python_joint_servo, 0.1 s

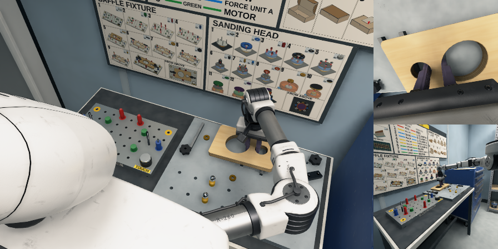R joints 59 92 -96 89 -93 87 -149, 782 -162 52, 0 -10 -99, 0 99 -10, 24. Torso joints 556. Base. Camera 97 -208 887, 62 27 -74, 39 -92 0
arm.servo_j([1.026, 1.604, -1.672, 1.561, -1.624, 1.526, -2.608])
arm.gripper.move(0.024)
torso.move(0.556)
base.move(0.000, 0.000, 0.000)

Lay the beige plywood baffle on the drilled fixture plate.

arm.servo_j([1.026, 1.606, -1.671, 1.561, -1.624, 1.528, -2.608])
arm.gripper.move(0.010)
